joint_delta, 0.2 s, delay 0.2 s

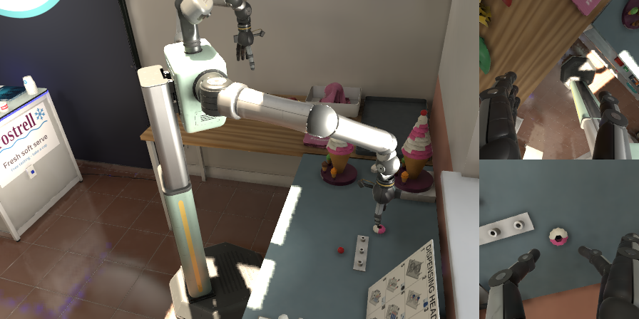R joints 86 48 -124 62 -53 15 67, 578 -478 864, 2 3 -100, 74 68 4, 62, tips 0 -41 145, 23 98 133, 0 39 147, -23 103 129. L joints 168 60 -139 136 -84 39 -118, 347 320 1244, 0 0 -100, 0 -100 0, 126, tips 0 76 145, 23 -74 147, 0 -74 147, -23 -74 147. Torso joints 841. Base. Camera -159 -1424 1902, 19 81 -55, 95 -29 -10

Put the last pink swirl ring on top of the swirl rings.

R488494502488508502498490t500505500i500504497m500492499r500499501 B500500500
